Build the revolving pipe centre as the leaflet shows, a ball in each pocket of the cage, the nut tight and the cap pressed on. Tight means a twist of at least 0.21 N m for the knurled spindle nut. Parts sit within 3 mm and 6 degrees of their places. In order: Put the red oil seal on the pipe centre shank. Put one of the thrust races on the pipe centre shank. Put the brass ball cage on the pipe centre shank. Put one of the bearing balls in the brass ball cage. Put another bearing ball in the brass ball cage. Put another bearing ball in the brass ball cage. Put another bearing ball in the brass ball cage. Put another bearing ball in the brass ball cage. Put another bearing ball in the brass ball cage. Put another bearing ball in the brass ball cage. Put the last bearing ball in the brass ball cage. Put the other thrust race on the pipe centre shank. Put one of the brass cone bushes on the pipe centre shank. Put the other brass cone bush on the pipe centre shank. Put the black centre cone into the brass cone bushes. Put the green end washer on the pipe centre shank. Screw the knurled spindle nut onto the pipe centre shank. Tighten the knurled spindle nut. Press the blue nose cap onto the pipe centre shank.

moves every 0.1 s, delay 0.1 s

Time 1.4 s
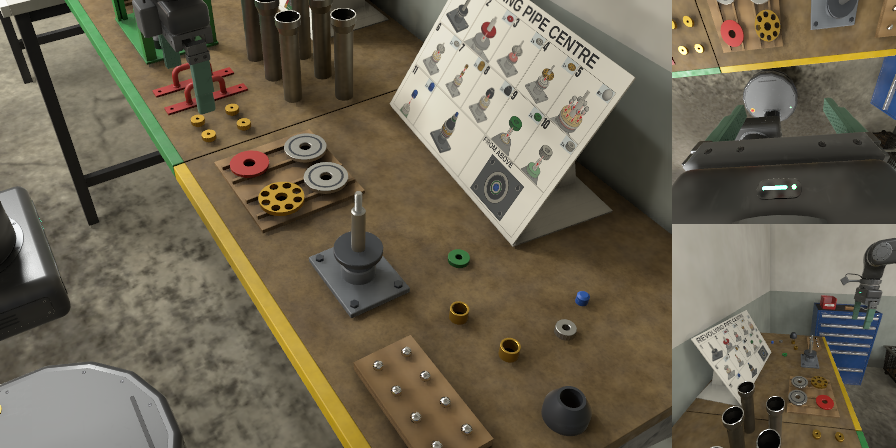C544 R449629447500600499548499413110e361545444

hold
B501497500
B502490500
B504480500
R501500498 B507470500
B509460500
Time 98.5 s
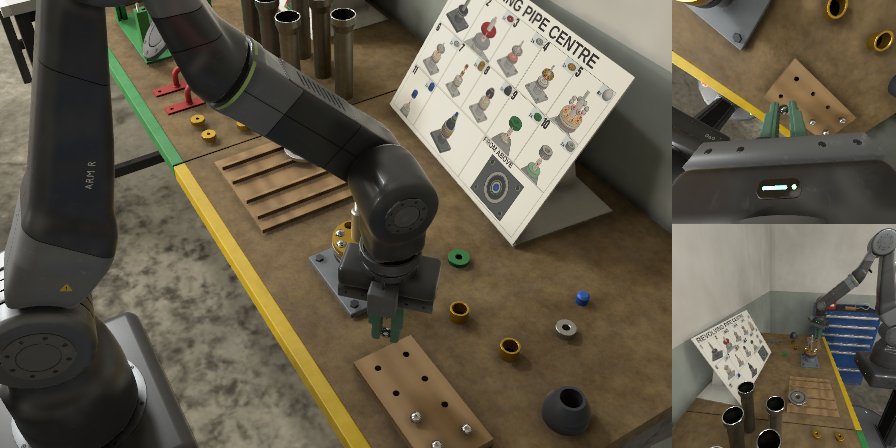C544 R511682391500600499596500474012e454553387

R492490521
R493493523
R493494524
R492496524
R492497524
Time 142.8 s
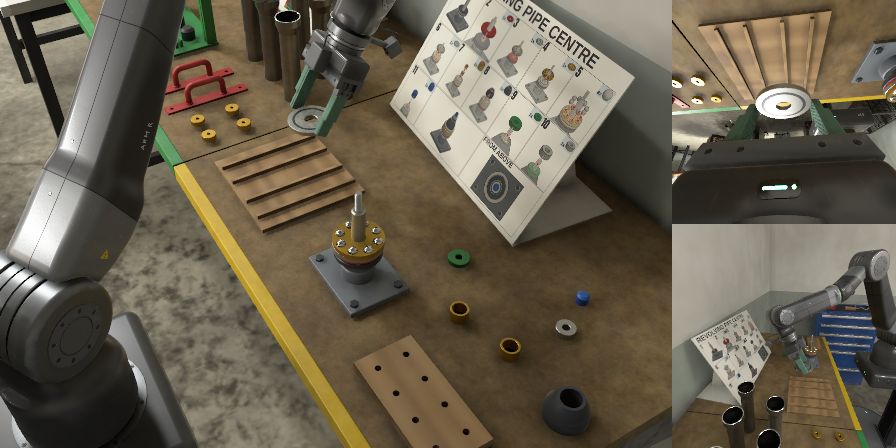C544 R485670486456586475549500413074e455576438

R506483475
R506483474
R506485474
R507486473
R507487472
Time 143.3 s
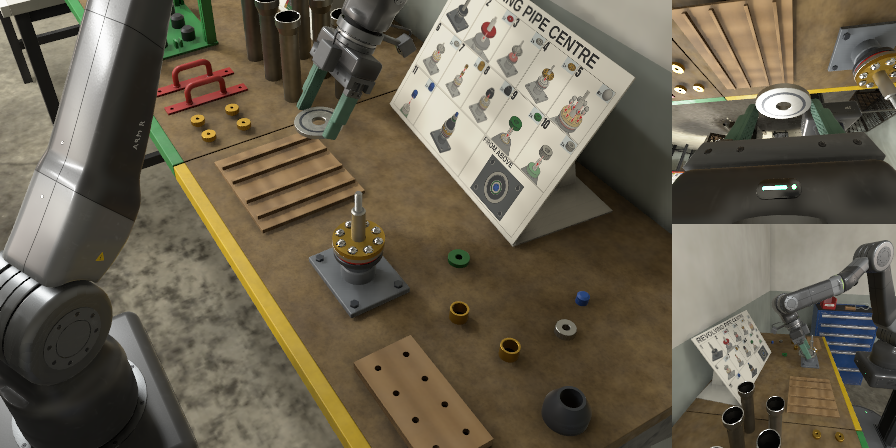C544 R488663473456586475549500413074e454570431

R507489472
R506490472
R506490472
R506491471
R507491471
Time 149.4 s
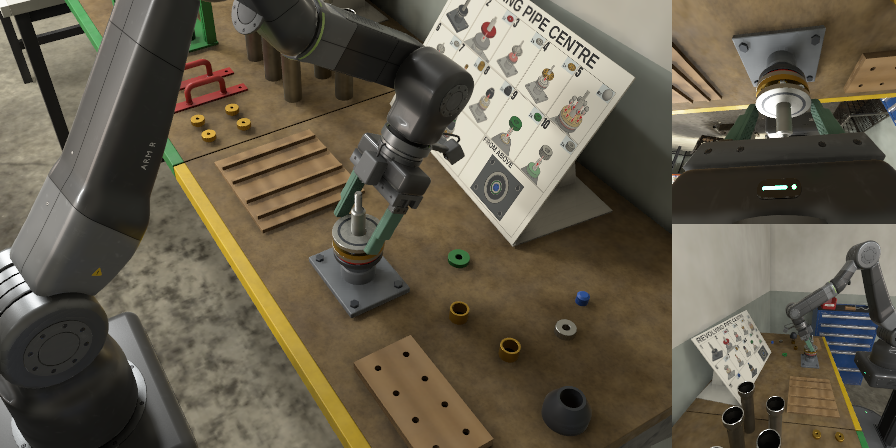C544 R502679431456586474549500413074e466567415

hold
hold
hold
hold
hold
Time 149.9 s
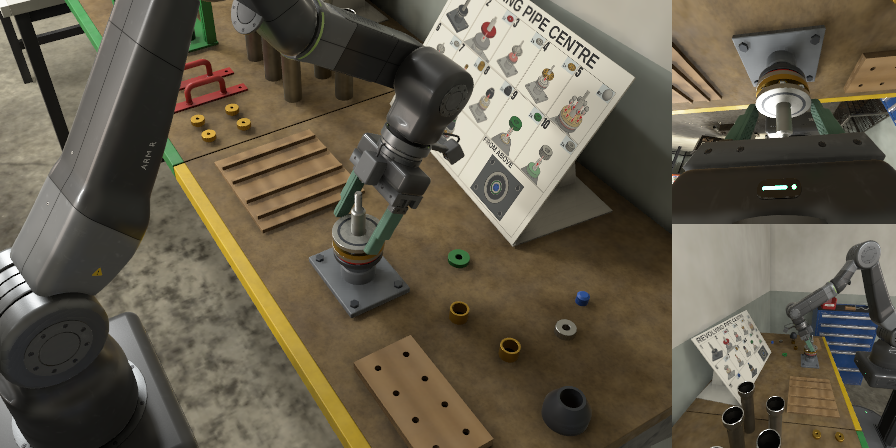C544 R502679431456586475549499413074e466567415

R500500499500500500514
R500500499500500500510
hold
hold
R499499500
hold
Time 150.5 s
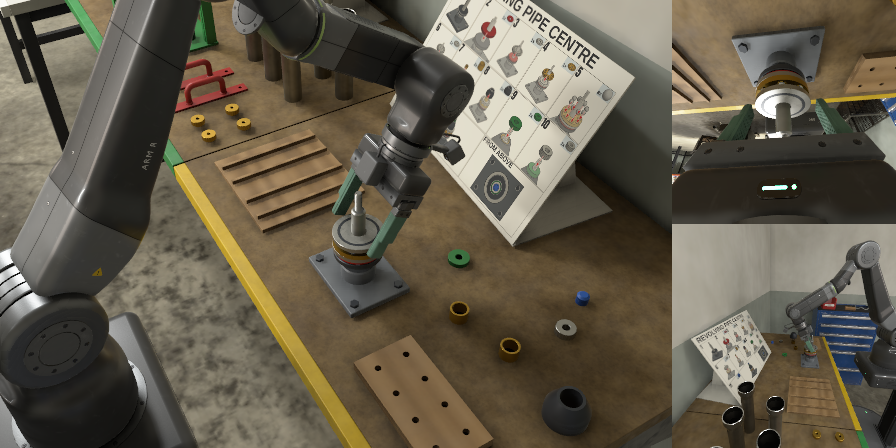C544 R502679431456586475549499413084e466567415

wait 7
R499500500
hold
hold
R502495501
R506490503500500500504
R512487505
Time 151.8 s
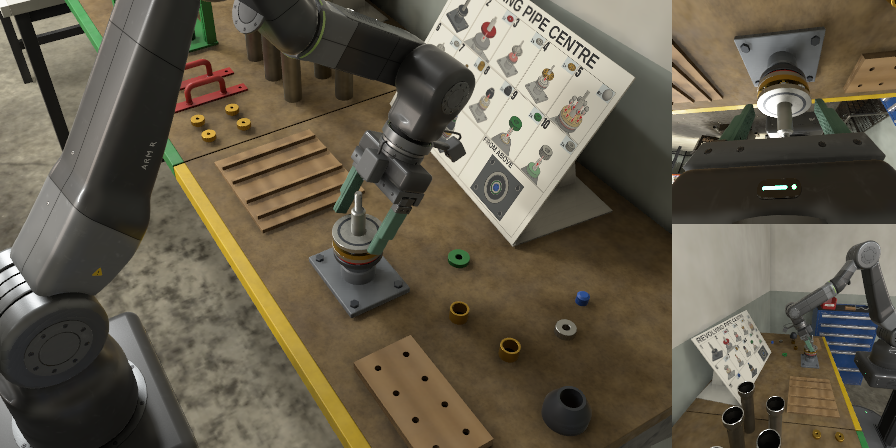C544 R503678432456586475549499413084e466567415

R517487507
R521490507
R523494505500500500493
R523498498
R522502491500500499489
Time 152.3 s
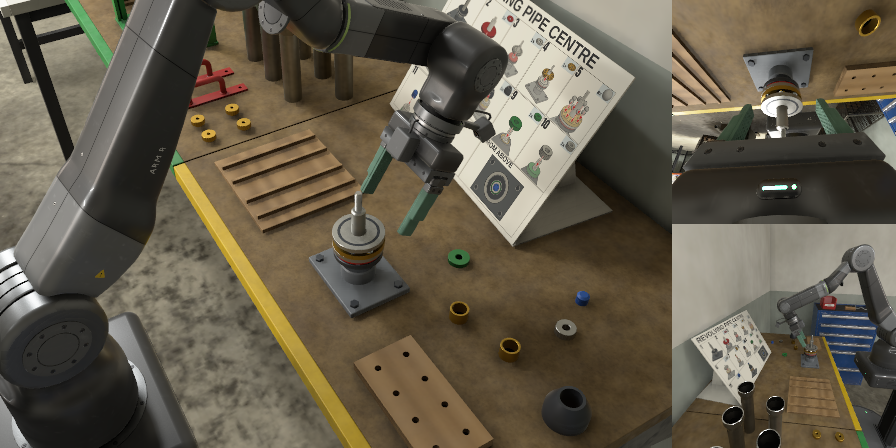C544 R514673435456586474549499413088e470570416

R520504485
R518506483501500500492
R517507481
R516509480500500500494
R515510479
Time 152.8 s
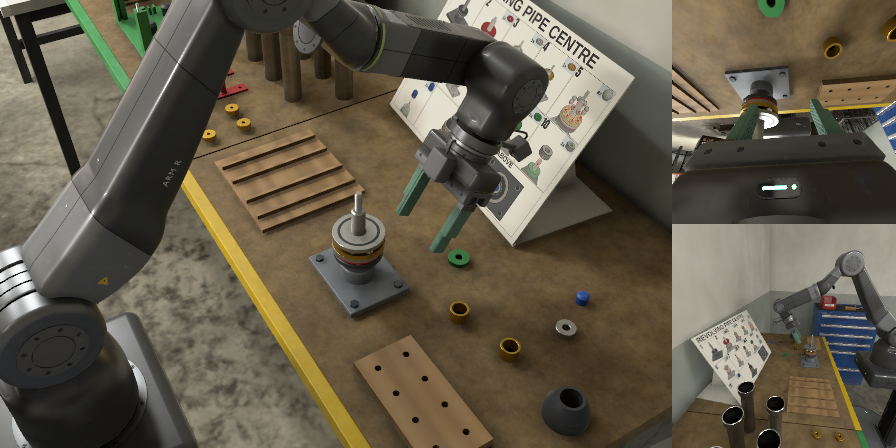C544 R526677426456586475549500413066e479575414

R514510480500500499491
R513512481
R513514482500500500492
R512515483
R511516484500500500494
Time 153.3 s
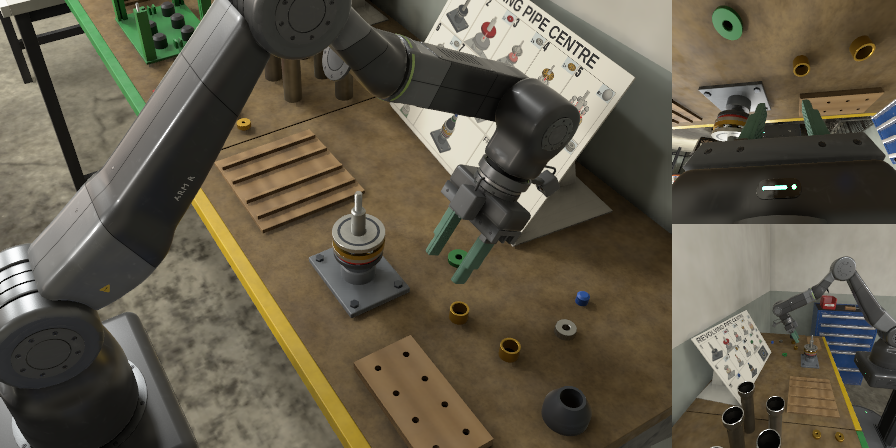C544 R533684417455586475549500413049e485579411

R509519487
R506521490
R503518494
R501513497
R500507499
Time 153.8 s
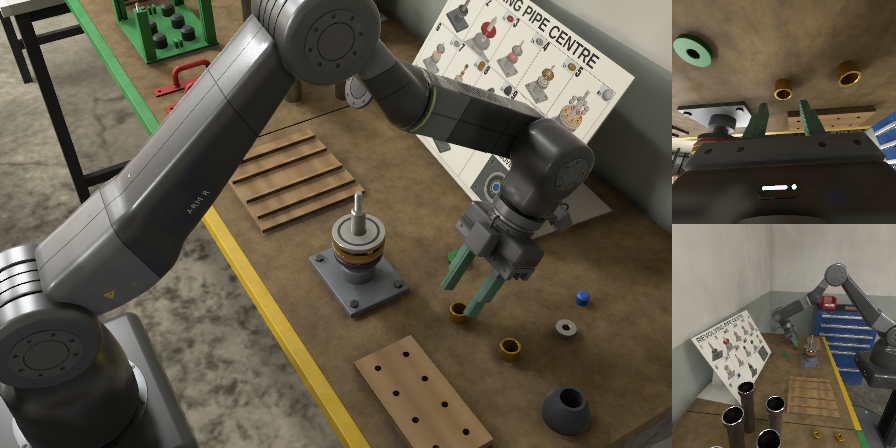C544 R537694411455586475549500413043e492586410

R499502500500500499503
hold
hold
hold
R499500500500500500495
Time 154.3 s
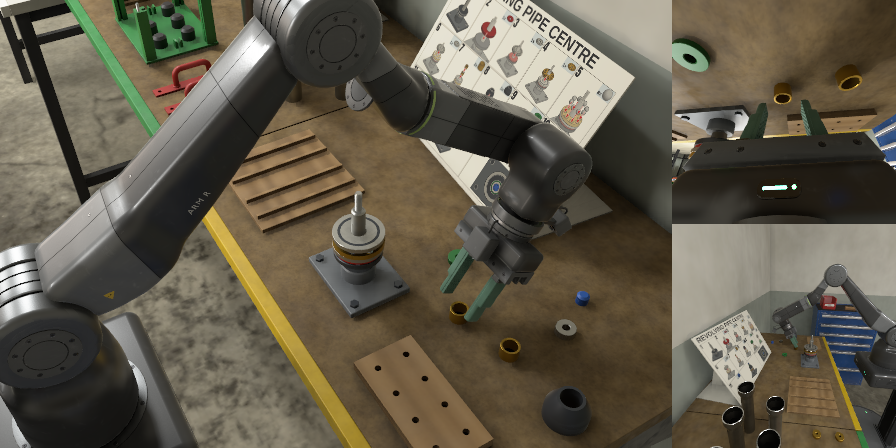C544 R537695411456586475549500413046e492586410

hold
hold
R499499500500500500505
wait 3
R498502499
R498505498500500500503
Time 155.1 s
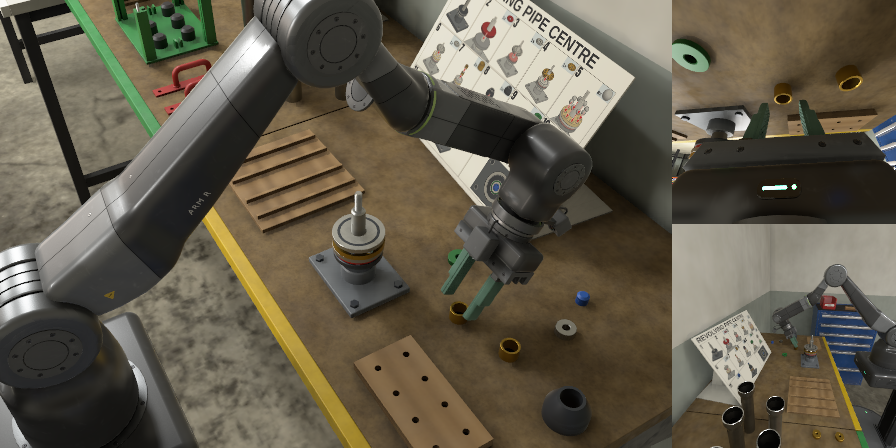C544 R537695411456586475549500413041e492586410

R498508498
R499510499500500500495
R499509500
R499506500500500500494
R498504500500500500504
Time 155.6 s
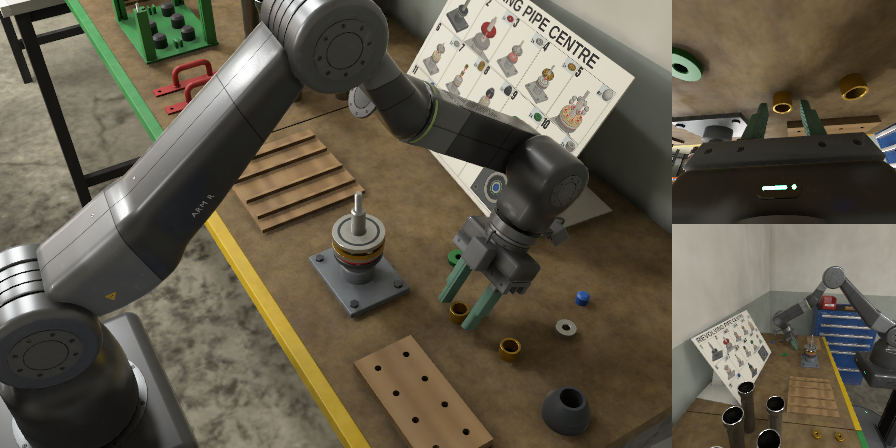C544 R537700411456586475549500413039e494589411

hold
hold
R499499500500500499476
hold
hold
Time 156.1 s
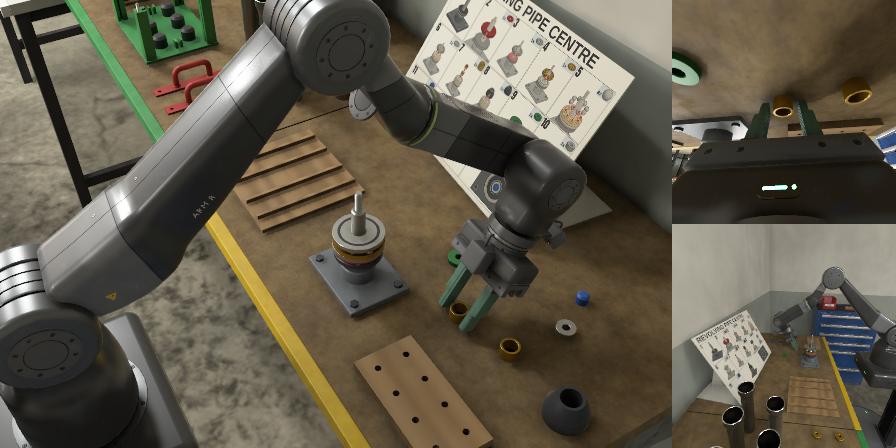C544 R537701411456586475549500413038e494589411

hold
hold
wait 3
R500493499
R500485499
R499477500
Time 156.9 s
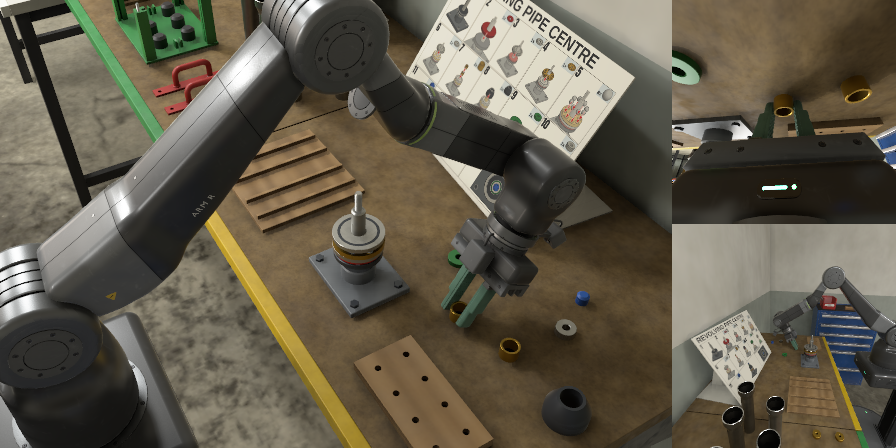C544 R537699411456586475549499413025e493587410

R497471501
R494469502
R492470503
R490472505
R488473507
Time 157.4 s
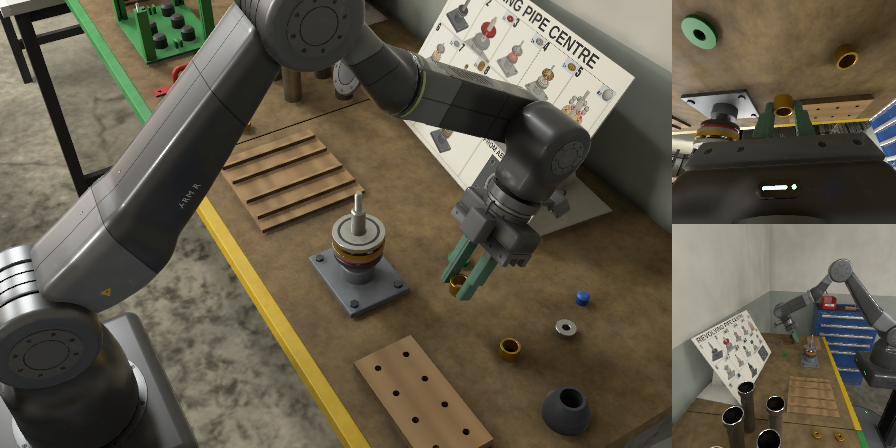C544 R535685412457587475549499413025e487580408

R487473507
R487473506
R487473507
R486473508
R485474508
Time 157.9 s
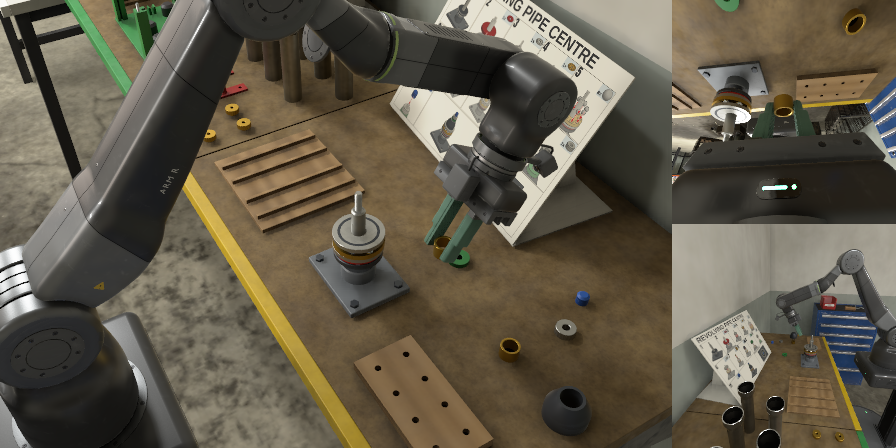C544 R528669416457587475549499413025e476570407

R484476509500500501500
R482478510
R481478511
R479480512
R478484513
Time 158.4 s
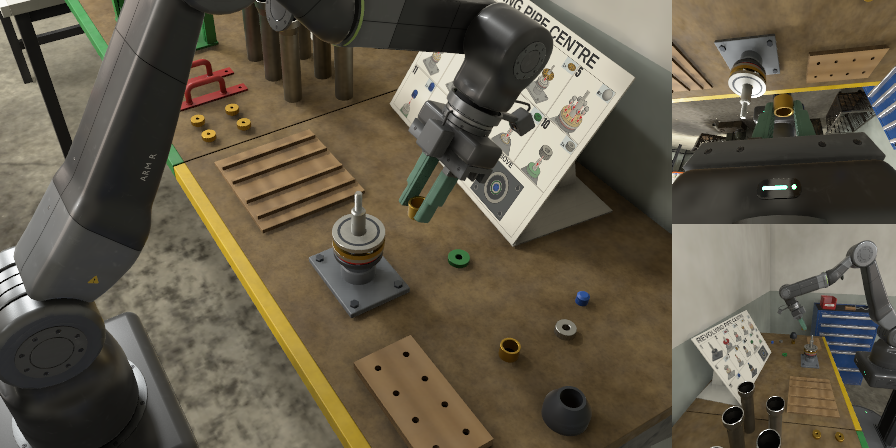C544 R520658421456586475549500413025e468564406

R476490514
R474496514
R474502514
R476506513
R484510508
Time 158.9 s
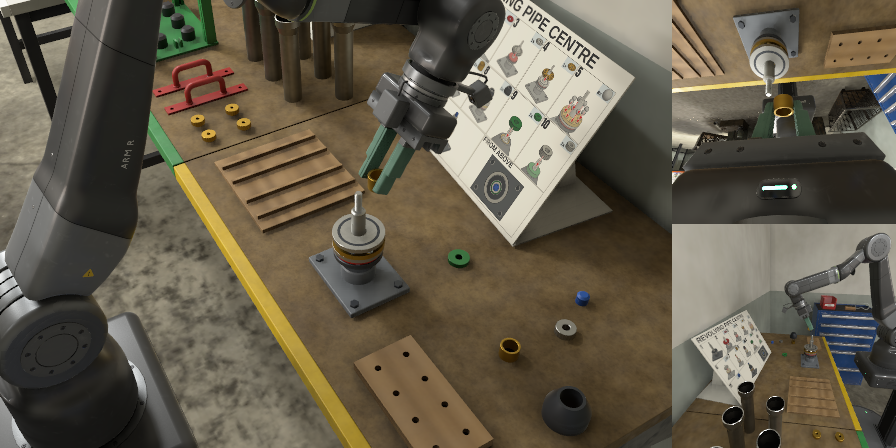C544 R506654428456586475549499413025e458559407

R493512503
R499511500
R500508499
R499505499
R499503500
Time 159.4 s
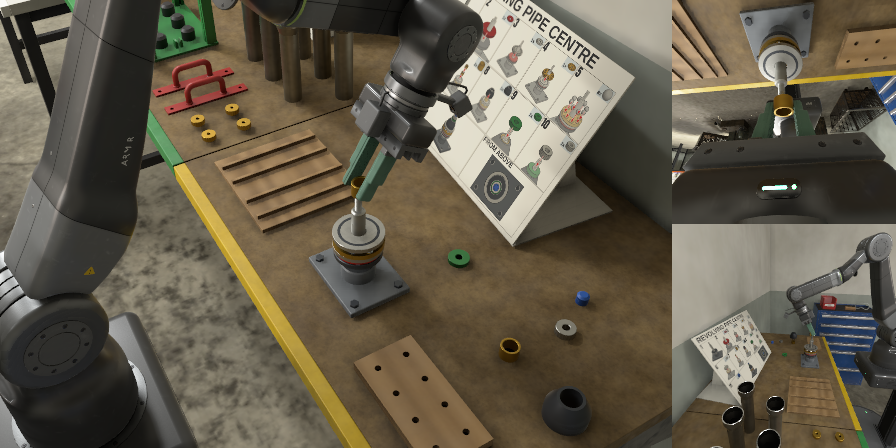C544 R502660431456586475549500413025e458560409

hold
hold
hold
hold
R498501499
R496503499
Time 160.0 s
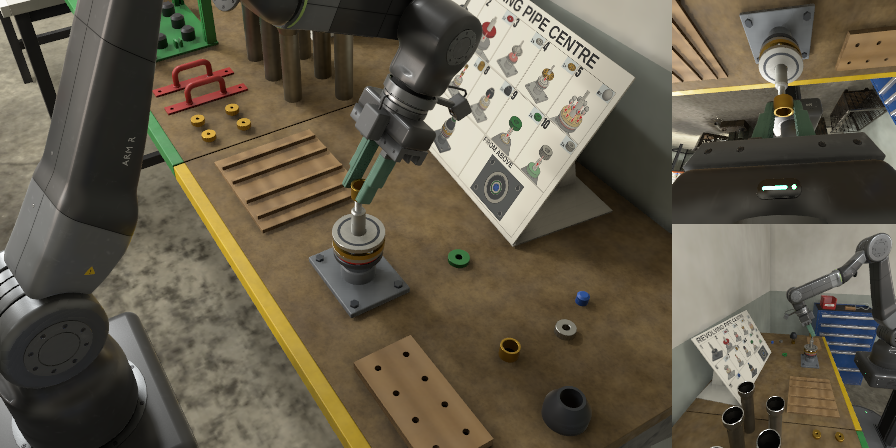C544 R502661431456586475549500413025e458560409

R496504500
R498504500
R499504499
R500504499
R500505499
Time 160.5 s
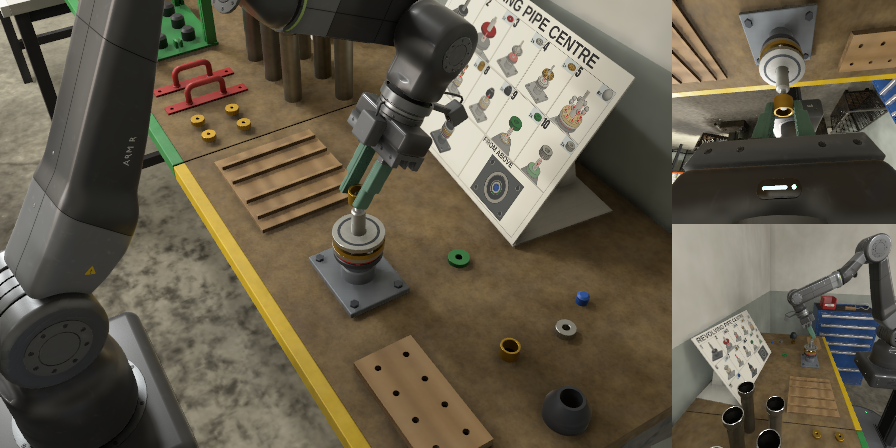C544 R501663431456586475549500413025e459561410

R499505499
R499505499
R500505500
R500504500
R499504499
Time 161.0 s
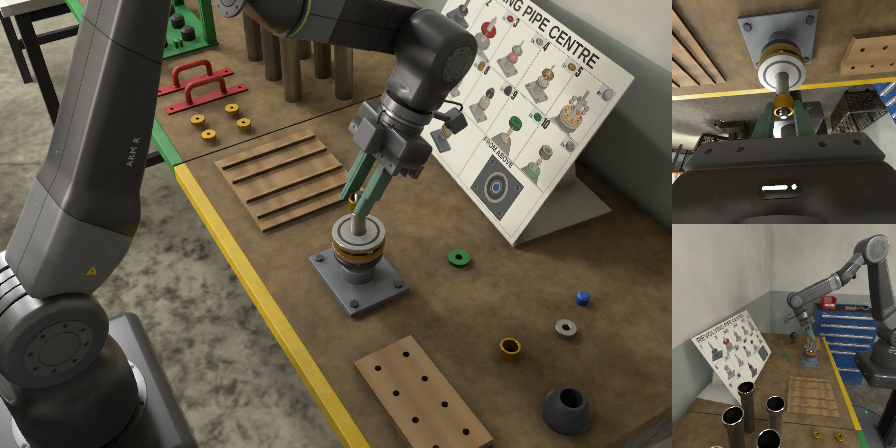C544 R502666431456586475549500413025e460562411

R499504499
R499504499
R499504499
R499505499
R499505499
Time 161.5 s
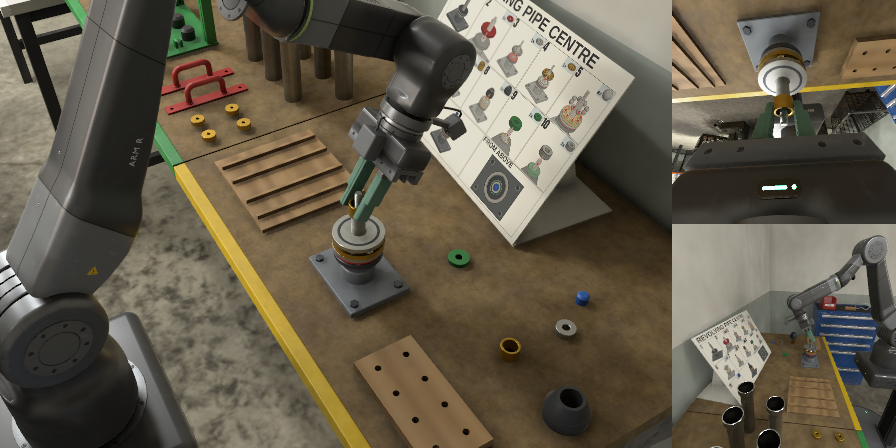C544 R501669431456586475549500413025e461562411

R499505499
R499504499
R499504499
R499505499
R499505500
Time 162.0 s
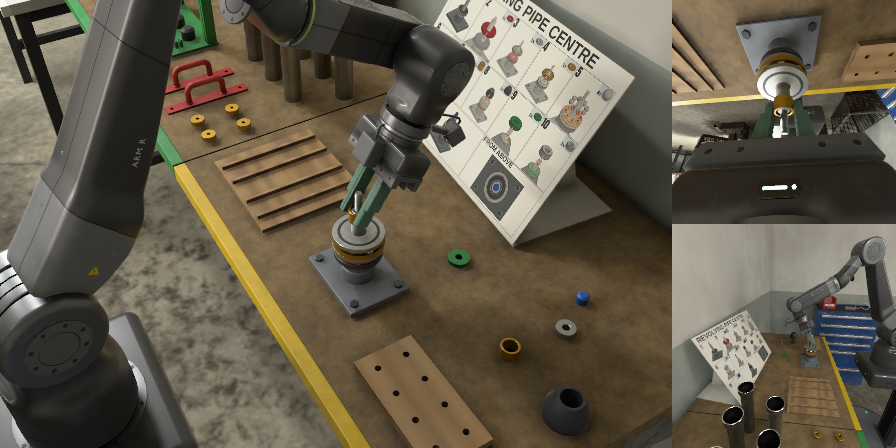C544 R501672431456586475549500413025e462563412

R499504499
R499503499
R499504499
R499504499
R499504499
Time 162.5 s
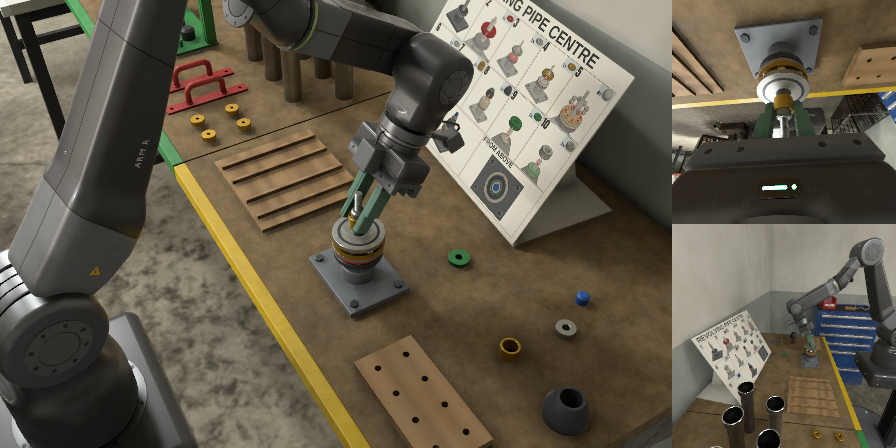C544 R501674431456586475549500413025e463564413

R499504499
R499503499
R499502499
R499502499
hold
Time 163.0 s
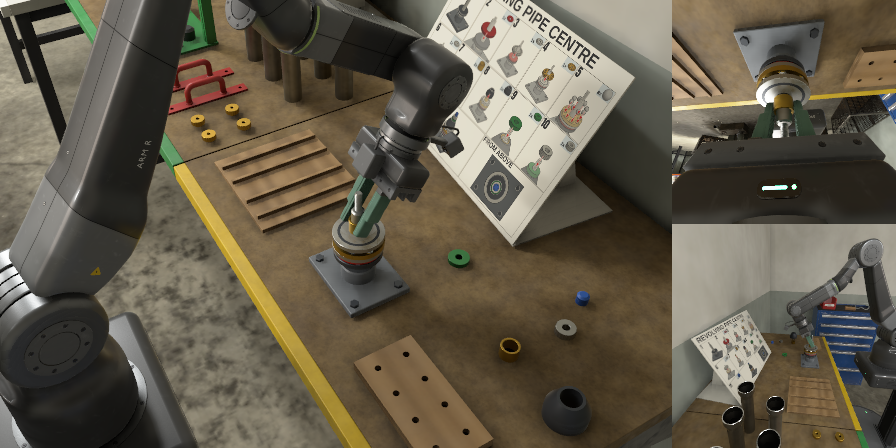C544 R501676431456586475549500413025e464565414

R499501500
hold
R499501500
hold
R499501499
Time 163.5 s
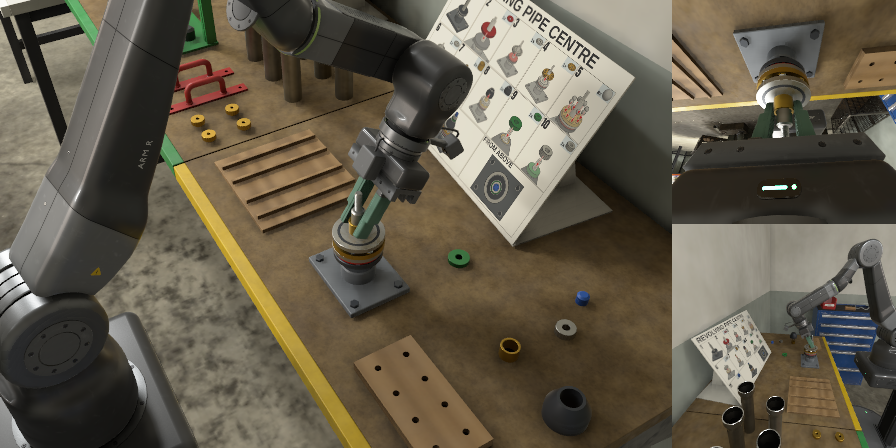C544 R501677431456586475549500413025e464565414

R499502499
hold
R499499499
hold
hold
hold
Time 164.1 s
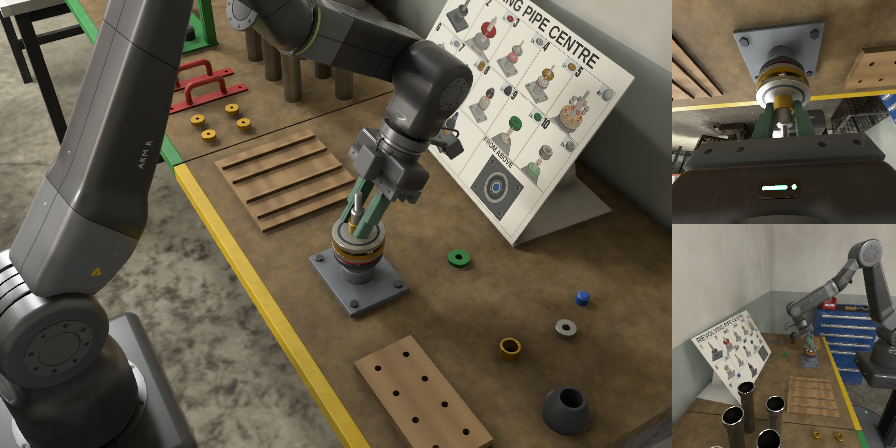C544 R501677431456586475549500413025e464565414

hold
hold
R499500500500500500514
R499500500500500500512
hold
hold
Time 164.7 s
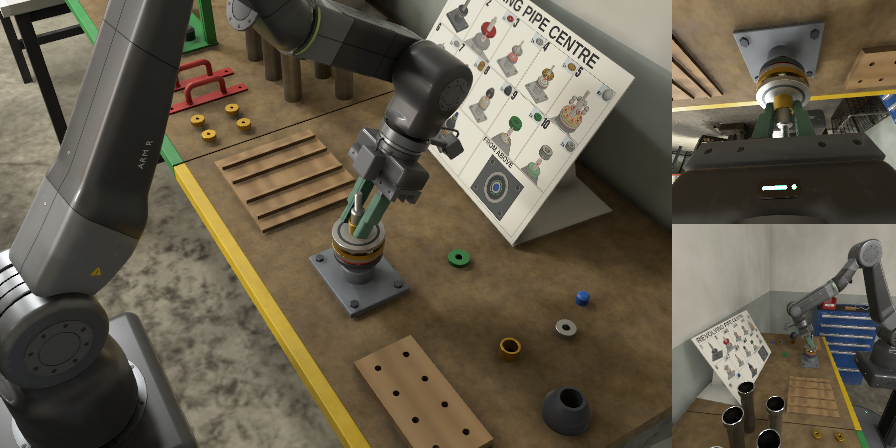C544 R501677431456586475549500413036e464565414

hold
R499499499
hold
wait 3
R504495501
R509490504500500500504
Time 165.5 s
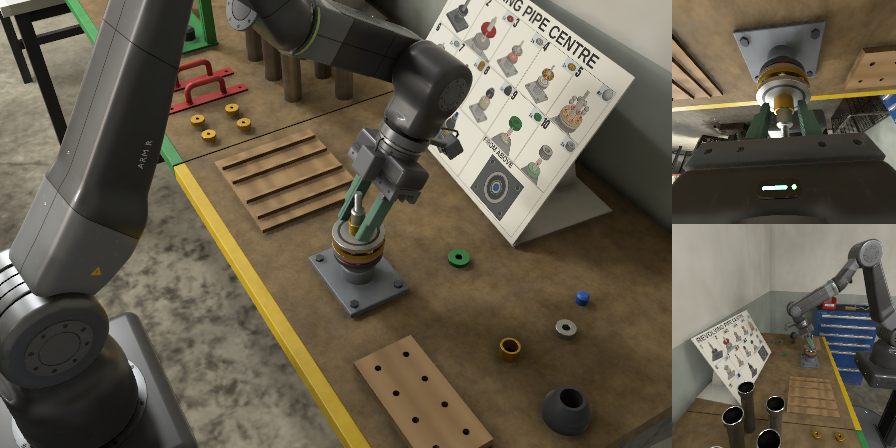C544 R501677431456586475549500413037e464565414

R516488508
R521489510
R524492505
R526496498
R526500491
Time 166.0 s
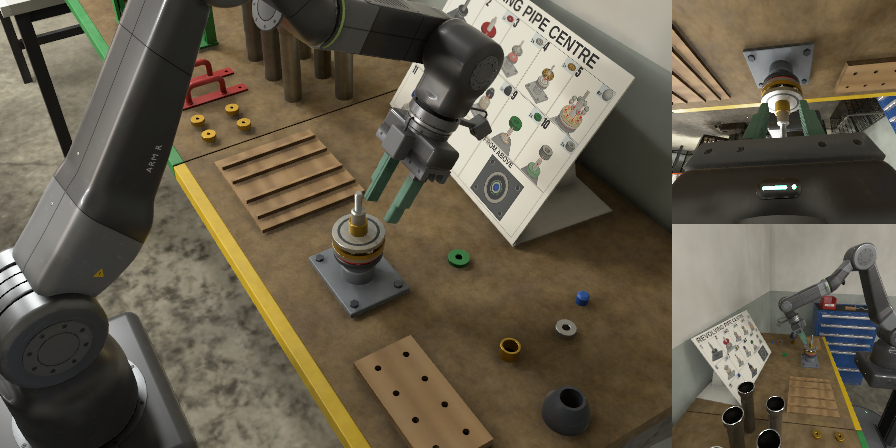C544 R514671435456586475549500413041e470570416

R524504485
R521505481
R520505479
R519504478
R518505477
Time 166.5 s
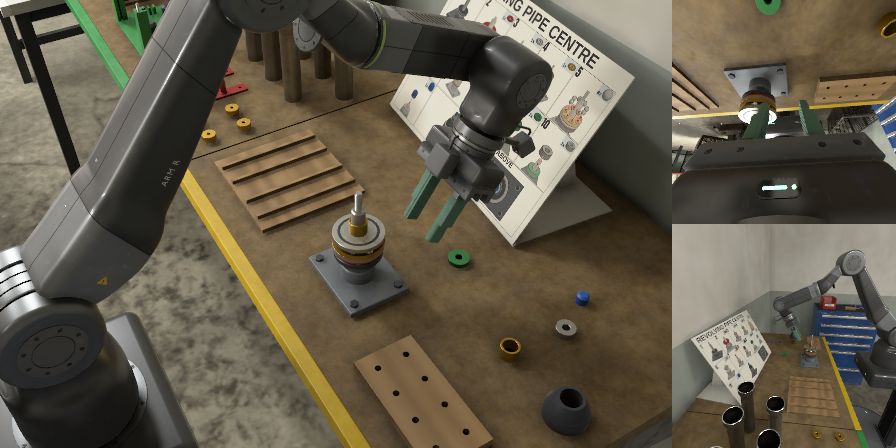C544 R526674426455586475549500413041e477574413

R519506478
R519506479
R518508478
R517508477
R517510478
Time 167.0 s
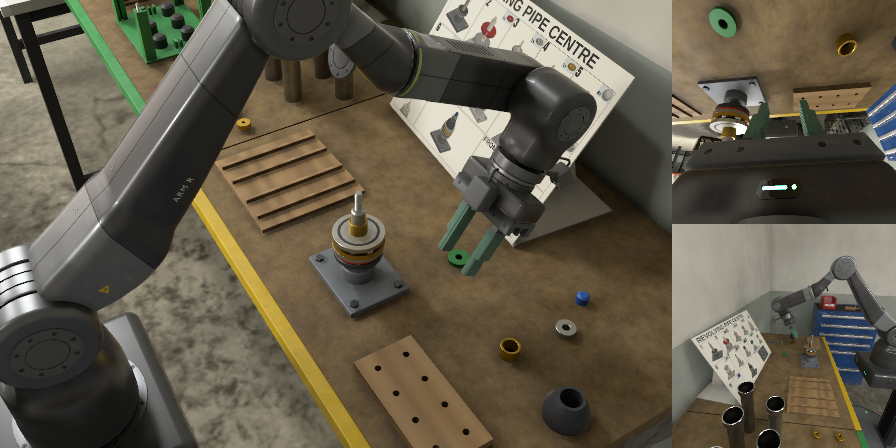C544 R536678414455586475549500413041e485578409

R517510478
R517511478
R516511478
R515512479
R515514480
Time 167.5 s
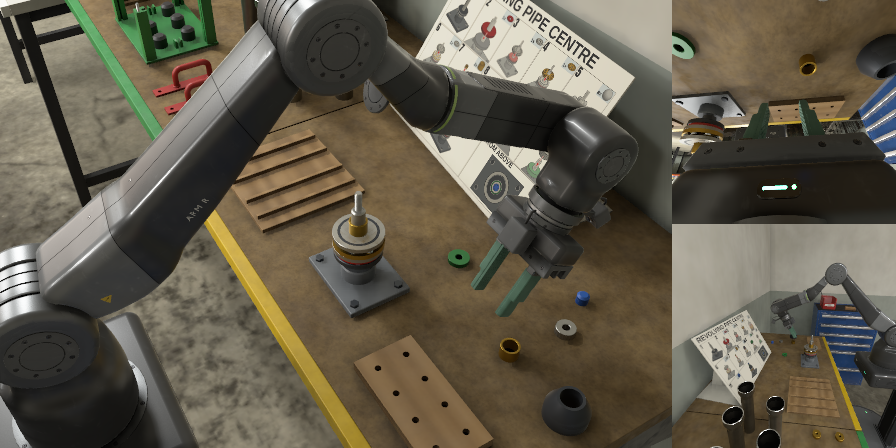C544 R546684402455586475549500413041e493585404

R512518483
R509520486
R504518491
R501514497
R499507500
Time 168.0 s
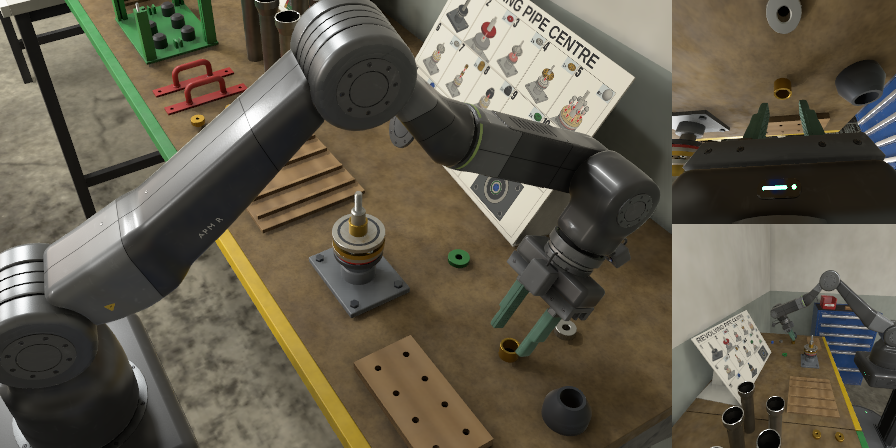C544 R552695395455586475549500413041e501593401

R499502500
hold
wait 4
R498499501
hold
hold
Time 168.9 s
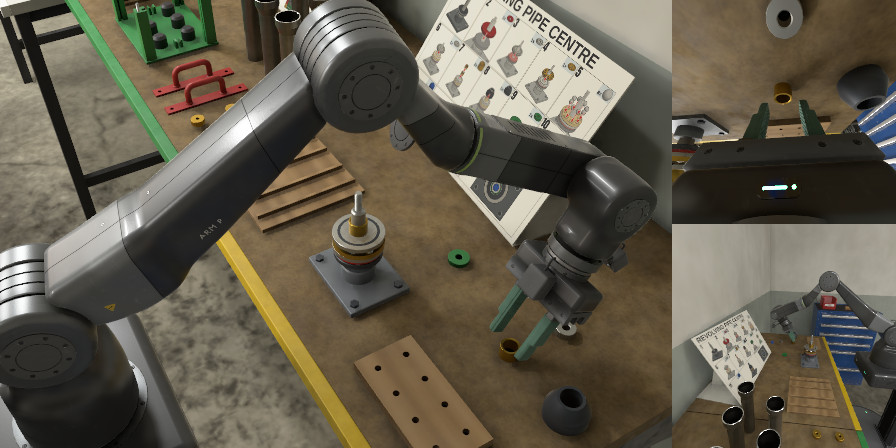C544 R552695395456586475549500413041e501594401

hold
R499502500
R500505500500500499503
R499508500
R498509500500500500500
R499508500500500500495
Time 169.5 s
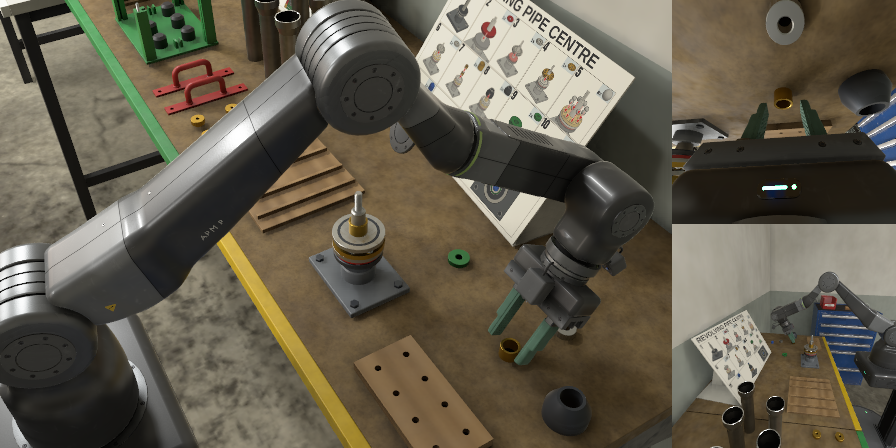C544 R552698395456586475549499413044e502594402

R499506500500500500494
R499503500
R499501500
hold
R499499500500500500476
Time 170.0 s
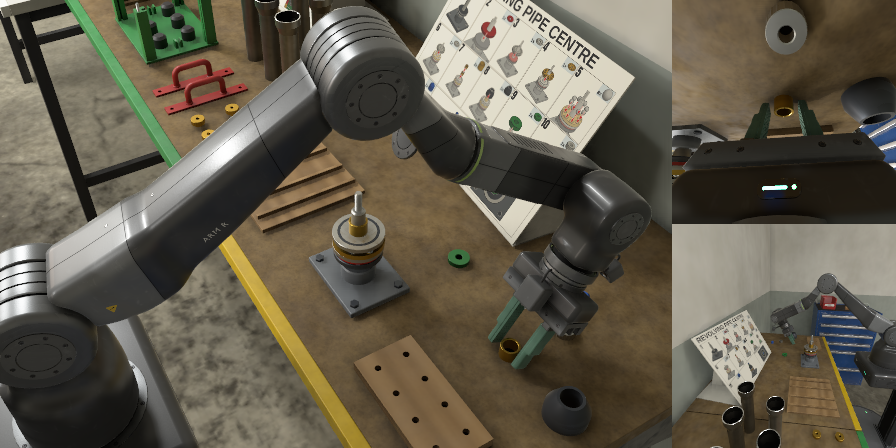C544 R552701395456586475549500413038e503596402

hold
hold
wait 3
R499493500
R499485500
R497477501
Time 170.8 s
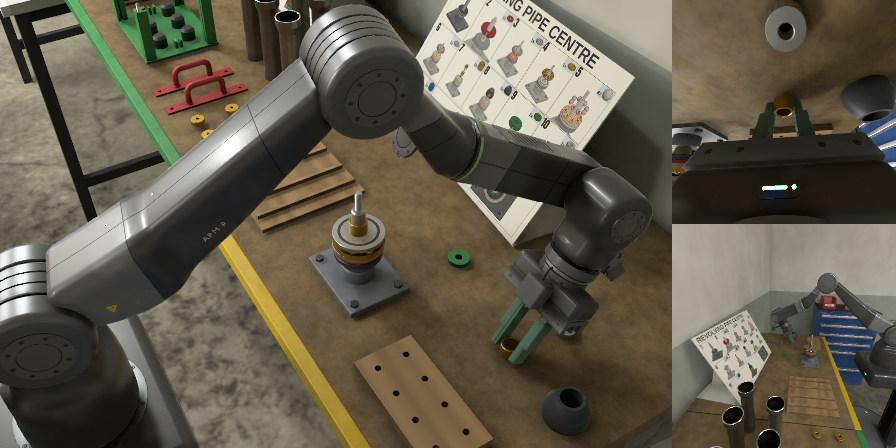C544 R552699395456586475549500413025e503596402

R495472502
R492471505
R488473508
R485475511
R482477512
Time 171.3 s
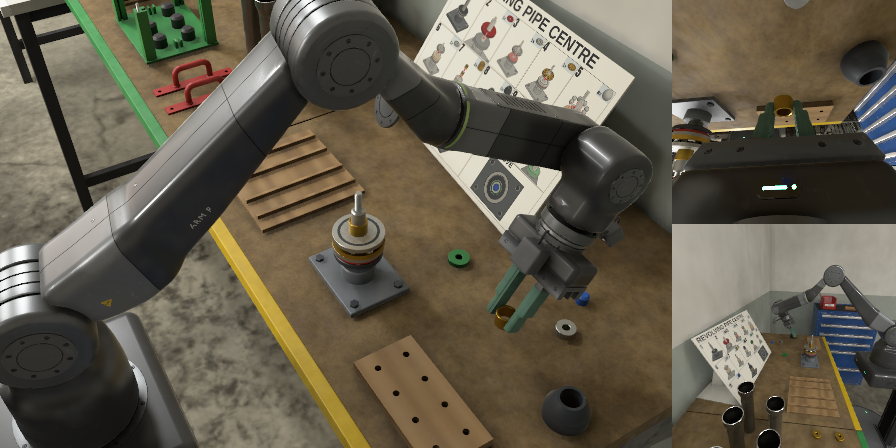C544 R547683398456586475549499413025e494585402

R481478513
R480478513
R481479514
R481480515
R481480515
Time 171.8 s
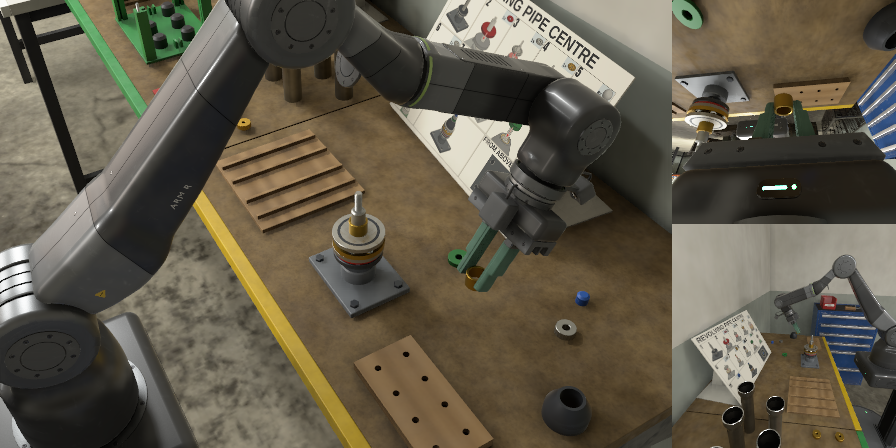C544 R538673405456586475549499413025e486577403

R480480515
R479480514
R479481514
R479482514
R478482515
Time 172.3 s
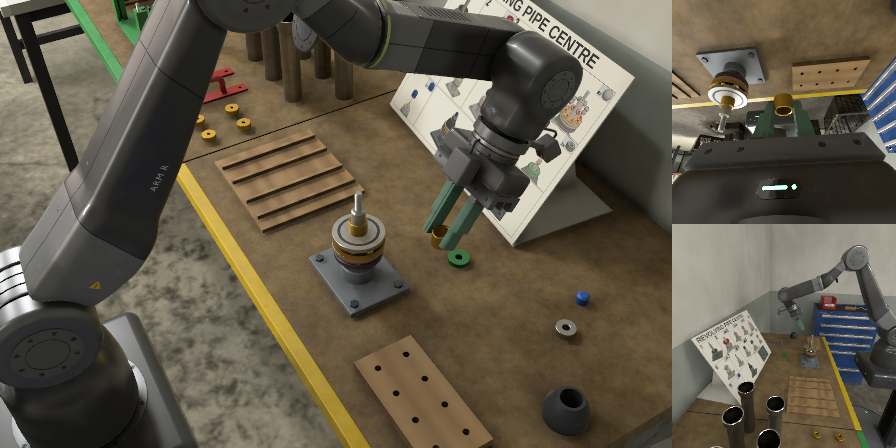C544 R527663413456586475549499413025e475569404

R477483515
R477484516
R477487516
R477489516
R476492517
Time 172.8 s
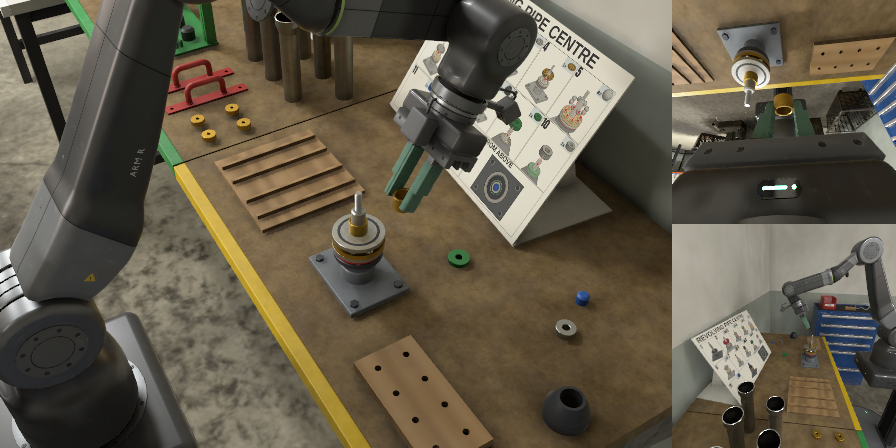C544 R515655422456586475549499413025e465562405

R476496518
R476501517
R477506515
R485510509
R494512504
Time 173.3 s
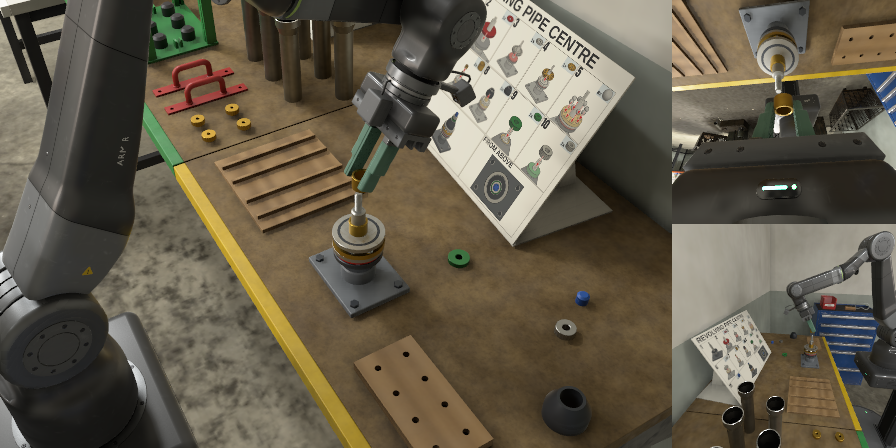C544 R502655430456586474549499413025e457559407

R499511501
R499508500
R499505499
R500503499
hold
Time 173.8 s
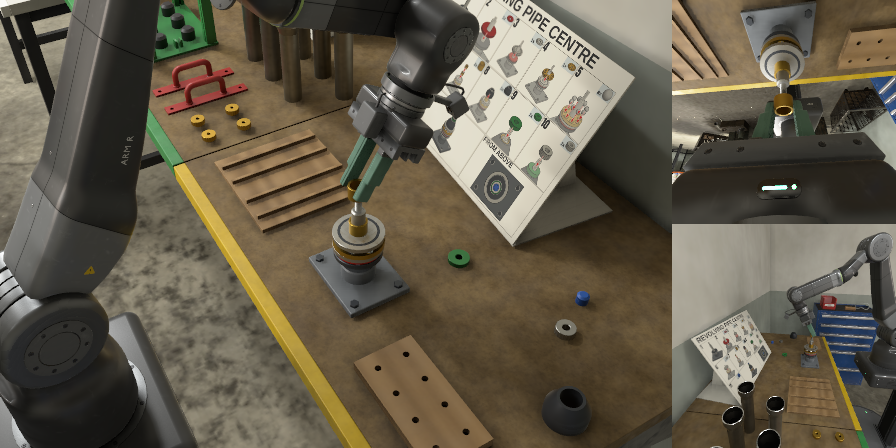C544 R502660431456586475549500413025e458560409

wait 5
R499500499
hold
hold
hold
R499500499
R499502499
R500504499
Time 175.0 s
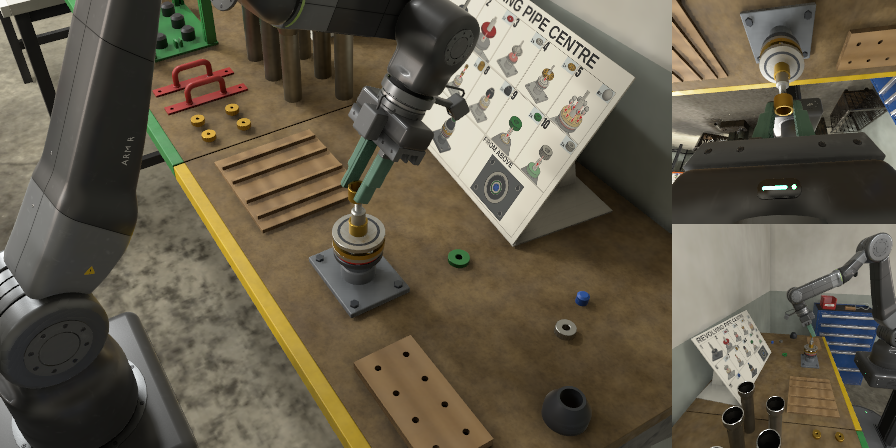C544 R502661431456586475549500413025e458560409

R500505500
R499505500
R499505499
R499505499
R499504499
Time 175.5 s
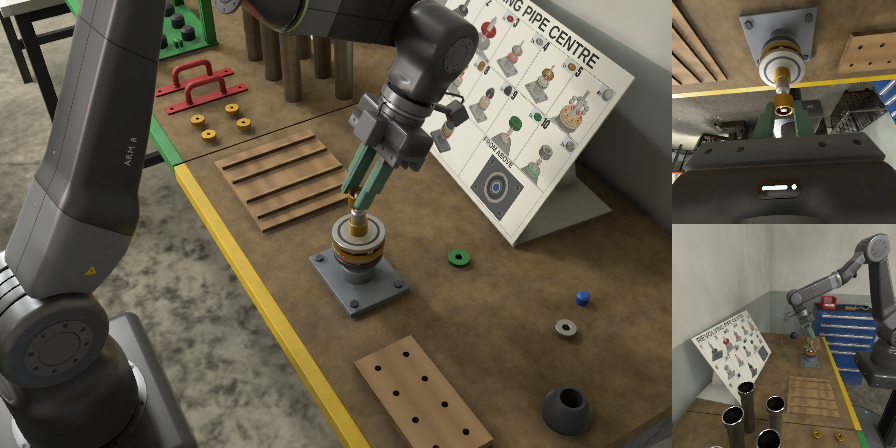C544 R502664431456586475549500413025e459561410

R499504499
R500504499
R500505499
R499505499
R499504500
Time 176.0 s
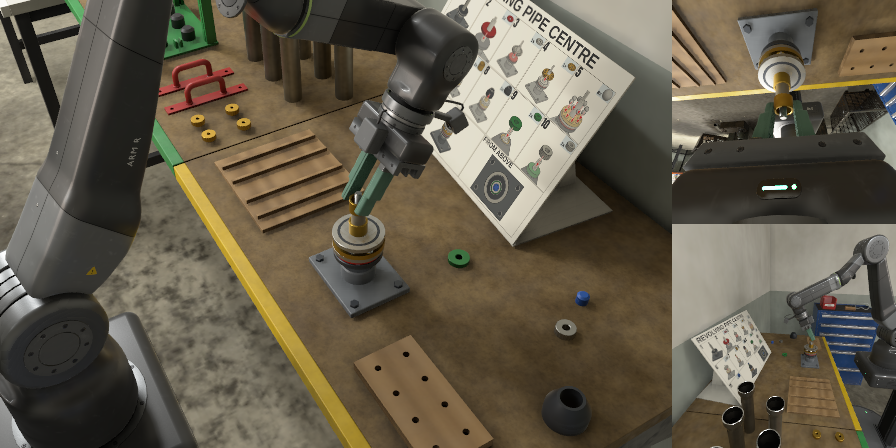C544 R502666431456586475549500413025e460562411

R499499499
hold
hold
hold
hold
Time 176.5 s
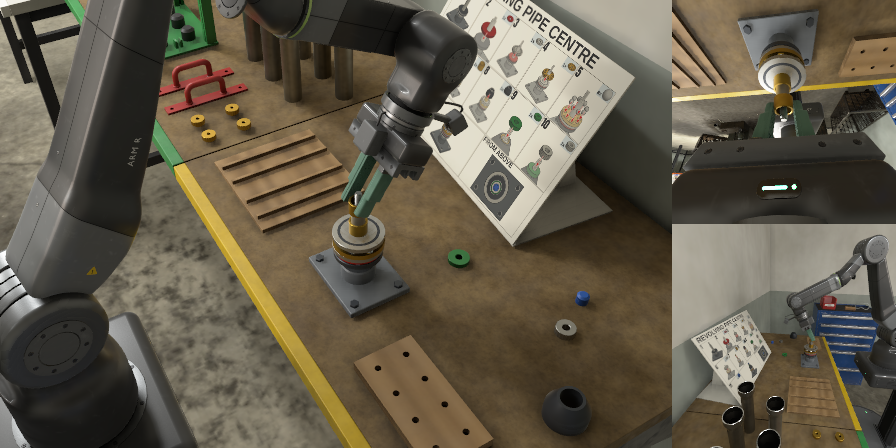C544 R502667431456586475549500413025e460562411

hold
hold
R500499500
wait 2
R499500500
R499501500
R499502499
R500503499
